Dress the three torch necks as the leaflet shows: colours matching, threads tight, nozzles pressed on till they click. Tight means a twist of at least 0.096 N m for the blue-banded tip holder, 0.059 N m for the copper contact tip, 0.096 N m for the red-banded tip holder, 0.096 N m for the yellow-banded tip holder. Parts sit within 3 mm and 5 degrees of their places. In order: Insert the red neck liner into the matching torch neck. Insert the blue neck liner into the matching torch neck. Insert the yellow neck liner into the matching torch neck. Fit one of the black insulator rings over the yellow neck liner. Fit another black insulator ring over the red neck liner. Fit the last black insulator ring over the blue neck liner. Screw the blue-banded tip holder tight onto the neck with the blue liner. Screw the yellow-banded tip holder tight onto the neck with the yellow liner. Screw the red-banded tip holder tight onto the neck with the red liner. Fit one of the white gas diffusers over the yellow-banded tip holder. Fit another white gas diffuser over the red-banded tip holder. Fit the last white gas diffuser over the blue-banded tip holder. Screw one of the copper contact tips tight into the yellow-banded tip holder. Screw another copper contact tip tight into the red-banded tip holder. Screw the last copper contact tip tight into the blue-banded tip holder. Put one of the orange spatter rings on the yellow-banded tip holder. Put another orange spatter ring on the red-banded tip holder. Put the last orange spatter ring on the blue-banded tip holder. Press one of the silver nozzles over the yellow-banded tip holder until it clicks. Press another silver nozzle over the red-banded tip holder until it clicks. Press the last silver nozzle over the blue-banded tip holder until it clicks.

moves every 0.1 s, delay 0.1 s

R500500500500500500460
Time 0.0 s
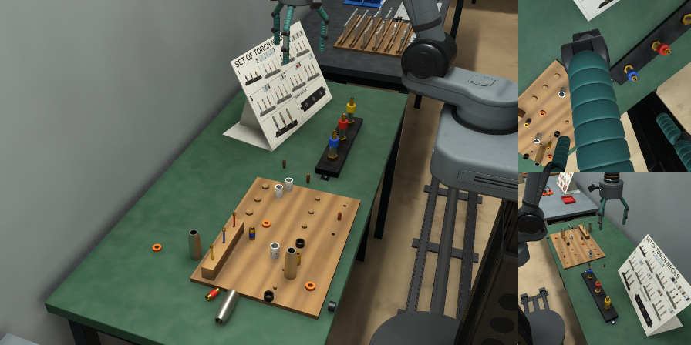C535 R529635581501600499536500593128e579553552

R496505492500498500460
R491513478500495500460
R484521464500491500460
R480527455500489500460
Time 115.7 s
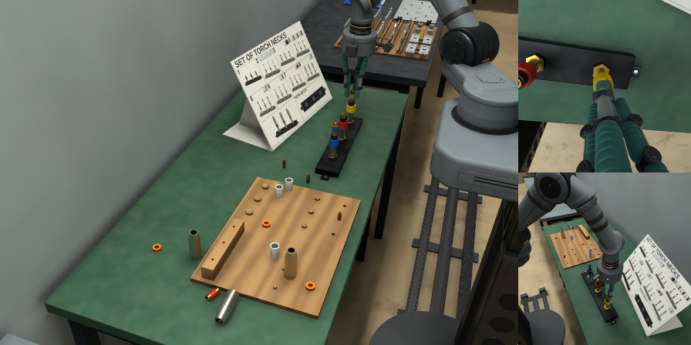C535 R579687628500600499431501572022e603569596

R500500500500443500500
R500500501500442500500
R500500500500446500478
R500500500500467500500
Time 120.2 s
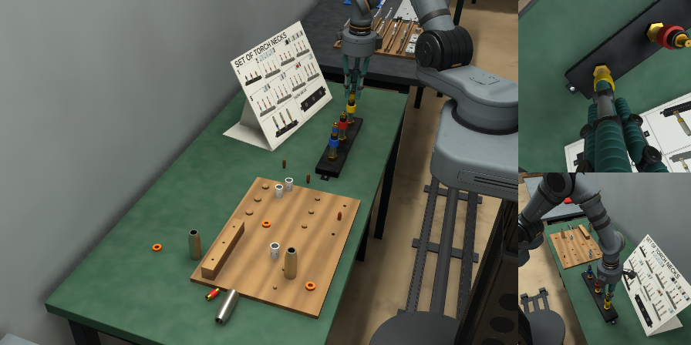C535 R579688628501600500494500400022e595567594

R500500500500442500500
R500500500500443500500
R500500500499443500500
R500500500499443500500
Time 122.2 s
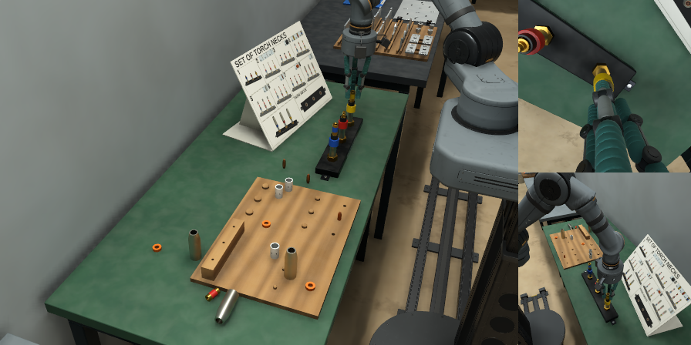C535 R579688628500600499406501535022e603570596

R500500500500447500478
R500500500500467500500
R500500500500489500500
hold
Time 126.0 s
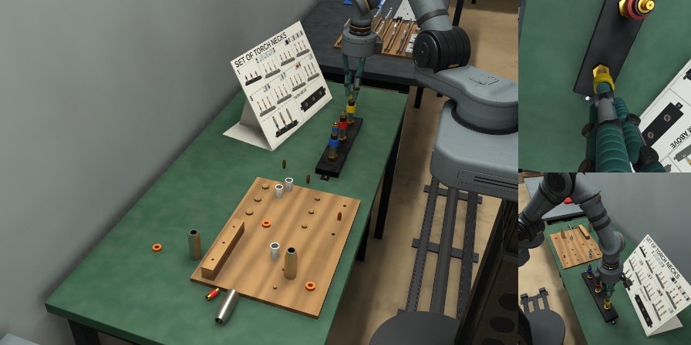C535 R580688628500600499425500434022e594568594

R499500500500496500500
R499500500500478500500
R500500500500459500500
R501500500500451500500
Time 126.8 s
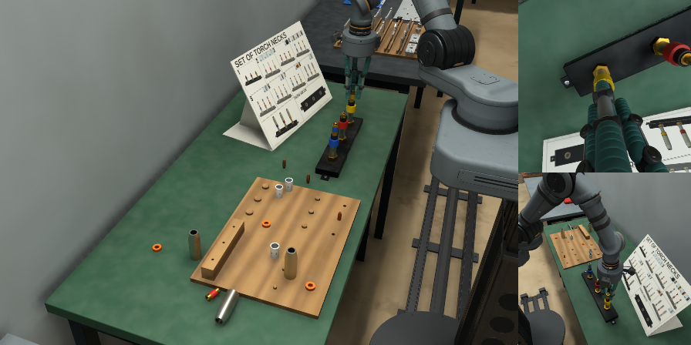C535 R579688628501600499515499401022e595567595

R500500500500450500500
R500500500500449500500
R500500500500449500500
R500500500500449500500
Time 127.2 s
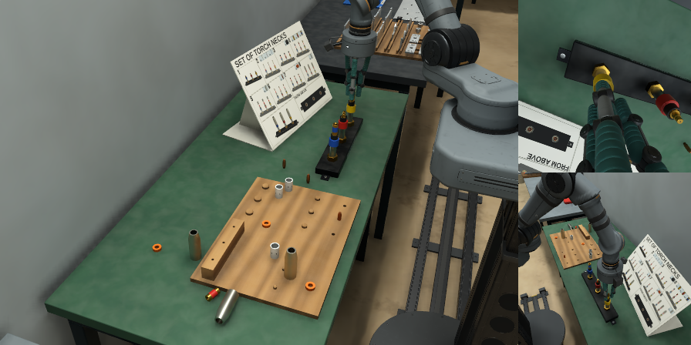C535 R579688628501600500580499440022e597567595

R500500500499450500500e508502503
R500500500499449500500
R501500501500449501500
R500500500500449501500
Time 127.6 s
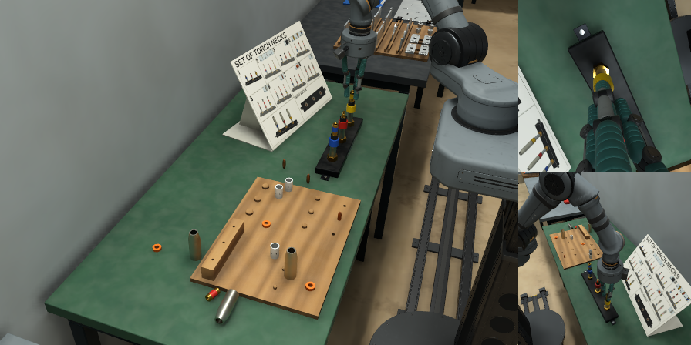C535 R580688628501600500599499514022e599568596

R499500500500453500478
R499500500499471500500
R500501500499490500500
hold
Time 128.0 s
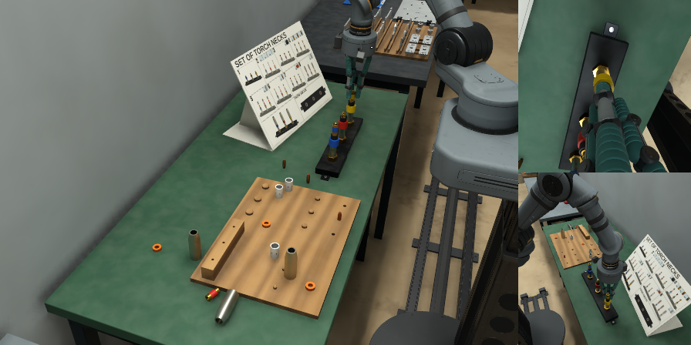C535 R579688628500600499577501564015e600568596

hold
hold
hold
hold
R500501500500523500500
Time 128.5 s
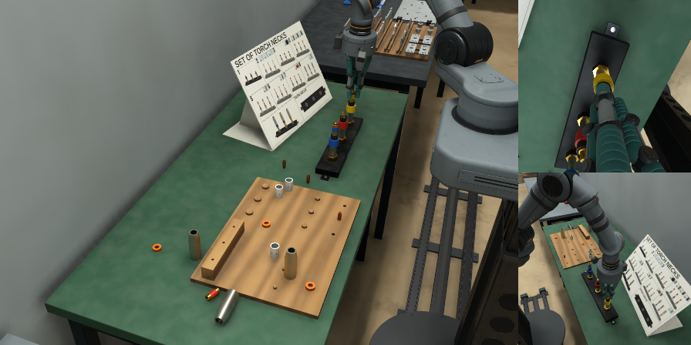C535 R579688628500600499577501564015e600568596

R500501500500545500500
R500501500500552500500
R500501500500553500500
R500501500500553500500
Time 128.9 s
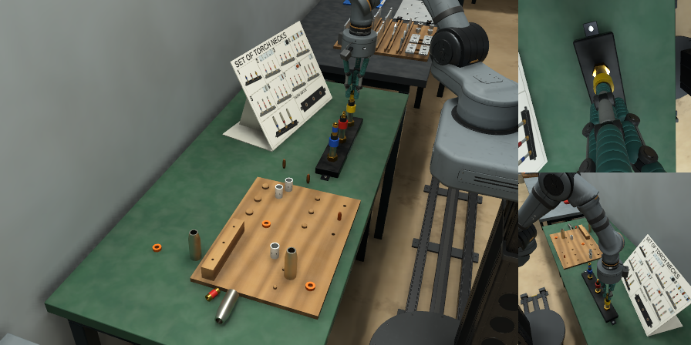C535 R579688628500600500600500496015e598568596

R500501500500553500500
R500501500500553500500
R500501500500551500500
R500501500500539500500
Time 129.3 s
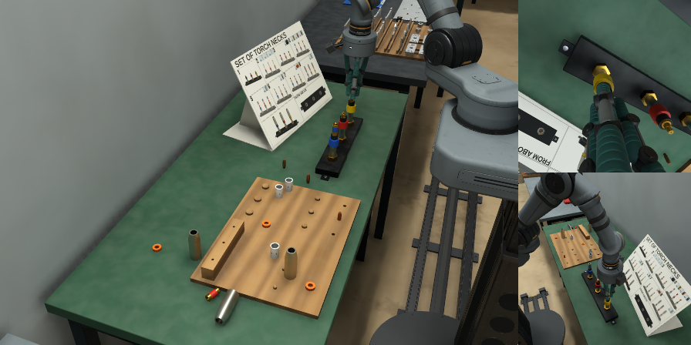C535 R579688628500600499567499426015e597567596

R500501500500526500500
R500501500500520500500
R500501500500518500500
R500501500500514500500
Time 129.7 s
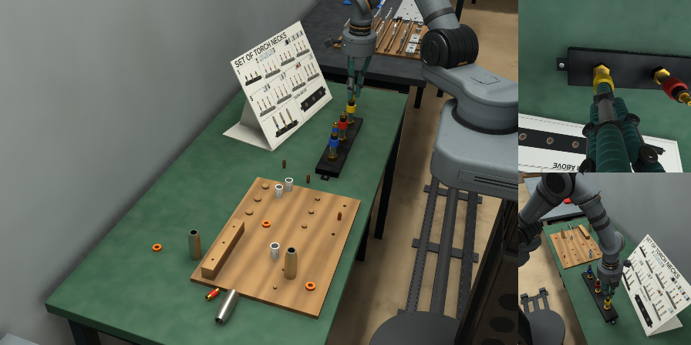C535 R579688628500600500539499408015e596567595

R500500500500496500500
hold
hold
hold
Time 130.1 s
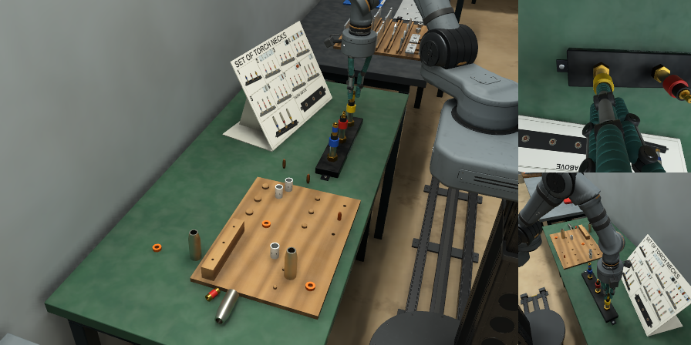C535 R579688628500600499542499409015e596567595

hold
R500500500500517500500
R500500500500531500500
R500500500500523500500
R500500500500509500510
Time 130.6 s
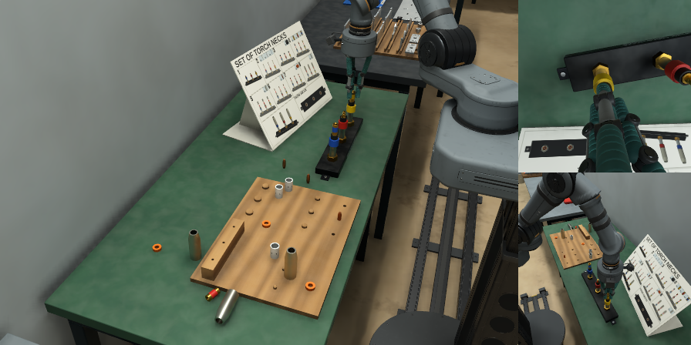C535 R579688628500600499515499401015e595567595

R500500500500502500509
hold
hold
hold
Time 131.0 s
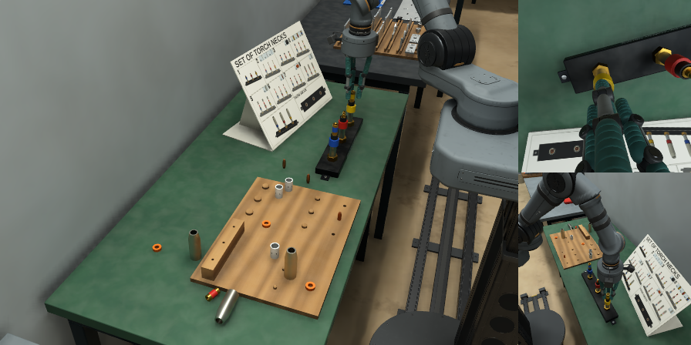C535 R579688628500600499513499401024e595567595

hold
R500483500500500500505
R499467498500496500500
R491468486502478498500
R482480473503460496500
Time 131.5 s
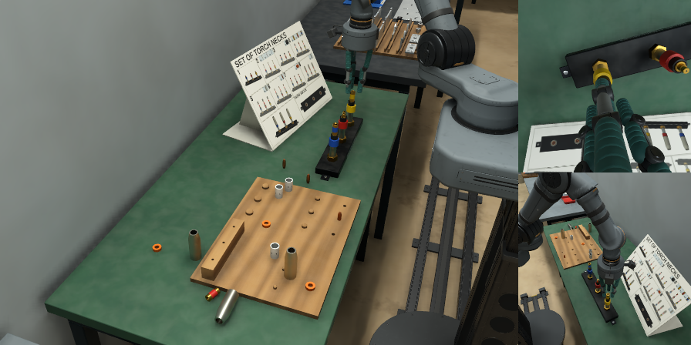C535 R579679627500600500519500402029e596561588

R476491467503450493500
R475499466502447492500
R476502466501447491500
R477503466500447491500
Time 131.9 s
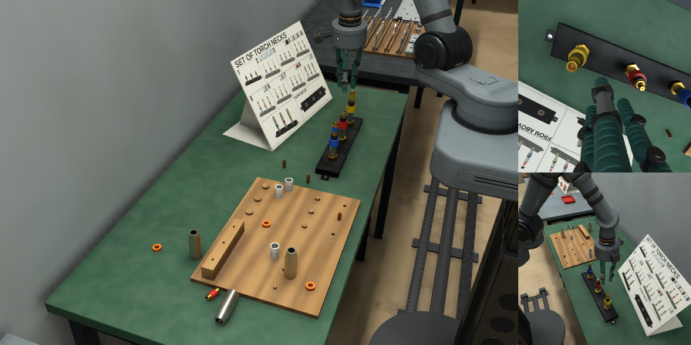C535 R569676613507599508582498442029e588558575

R476503466499448490500
R476504466499449489500
R477504466498449488500
R477504466497449486500
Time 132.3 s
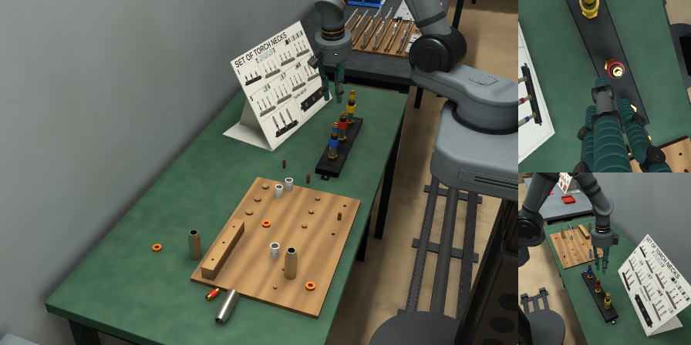C535 R559677598514598516597483519029e577558565

R477504467496450485500
R476505467495450485500
R476507466494450484500
R477508466493450483500
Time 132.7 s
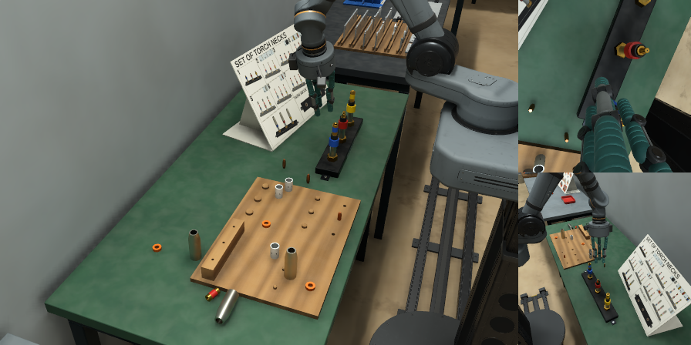C535 R548679583521595523550469581029e564561553

R476508466492451482500
R476509467492451481500
R477510467491452480500
R477511467490452479500
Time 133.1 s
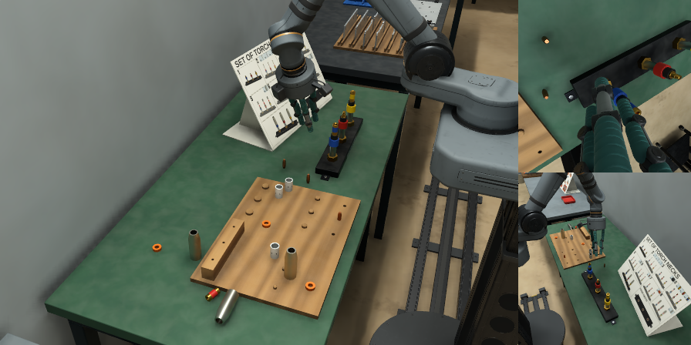C535 R538683568528591530472478593029e550568540

R476512467489452478500
R476513467488453477500
R476513467488454477500
R476514467487454476500
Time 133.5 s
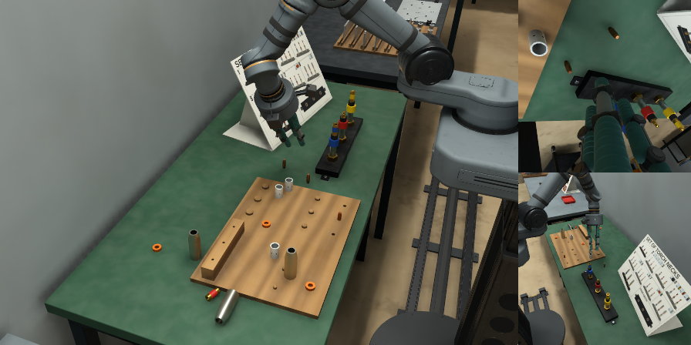C535 R528688553535586537415512551029e538579526

R477516467486455475500
R477517467485456474500
R476517468485457473500
R477516469485459474500
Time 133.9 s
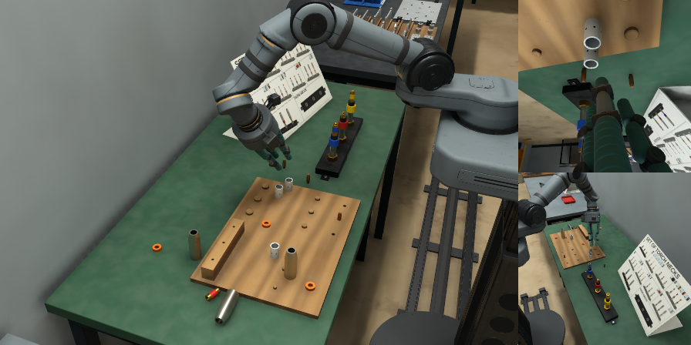C535 R517695539541580544416552483029e528596511

R482513475487468480500
R488509484491478486500
R494505493495489493500
hold
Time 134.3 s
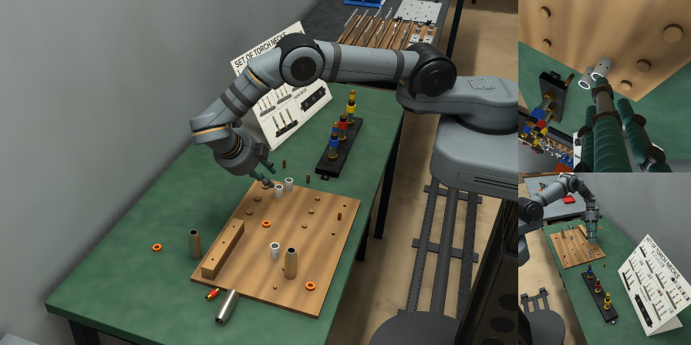C535 R511700529544576548449565444029e525609503

R499500501
hold
hold
B500505500
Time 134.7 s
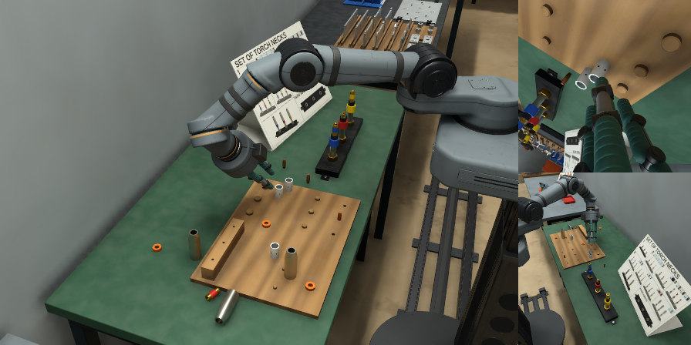C535 R510700529543576548449564443029e525608503

B500514500
B500525500
B500534500
B500542500
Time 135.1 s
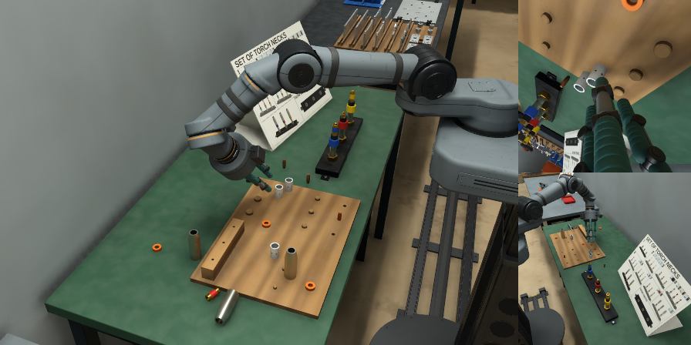C535 R508700522543577547449564443029e522608494

B500550501
B500556501
B500561500
B500565500
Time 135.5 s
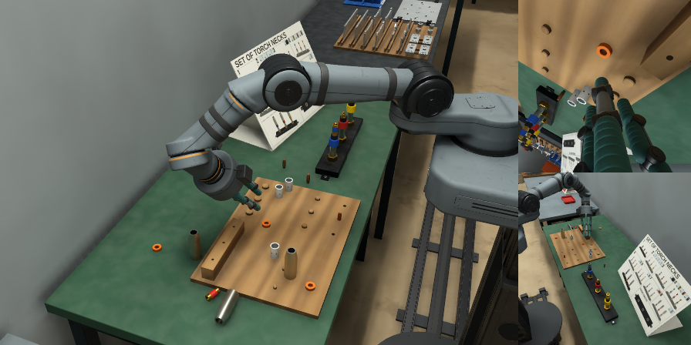C535 R500700501543577548449564443029e513608472

B500567500
B500567500
B500566501
B500563501
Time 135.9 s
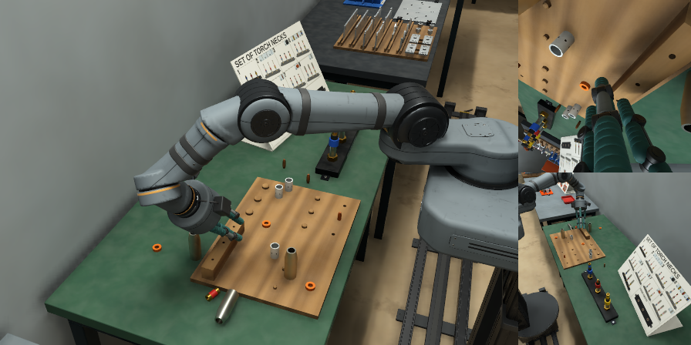C535 R489700473543576548449564443029e502608444

B500559500
B500553500
B501547500
B501539500
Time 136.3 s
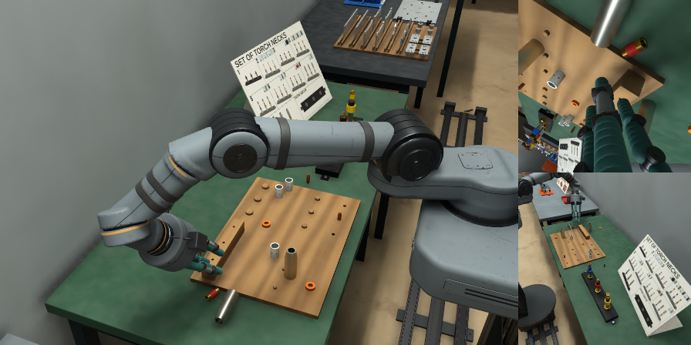C535 R480700449543576548449565443029e494608421

B499530500
B500520500
B501511500
hold
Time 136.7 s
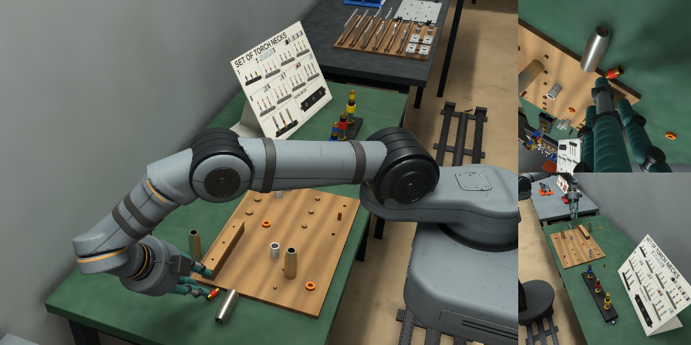C535 R475700438543576548449565443029e490608412

hold
hold
R500500500500499500500
hold
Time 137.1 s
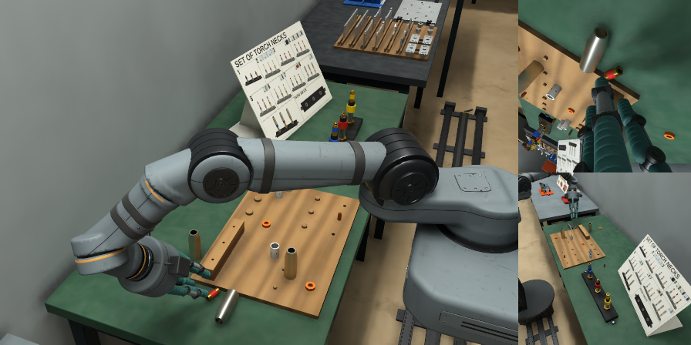C535 R475700438543577548449564443029e490608412

hold
hold
hold
R502512507
